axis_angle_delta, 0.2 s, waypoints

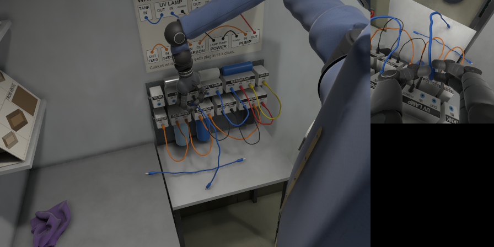R 647 -541 1111, -6 -13 -99, 52 84 -14, 2, tips 0 -14 158, 15 7 161, -15 13 160. Base. Camera 152 473 1883, 38 -70 -61, -91 -41 -9

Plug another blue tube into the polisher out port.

position: -1.9 -5.4 -1.6; rotation: -0.15 -0.08 -0.99 9.1; gripper: 0.0; thumb: 0.0 1.4 -0.8; index: 0.0 -1.3 -0.8; middle: 0.0 -1.2 -0.6
base: 0.0 0.0 0.0
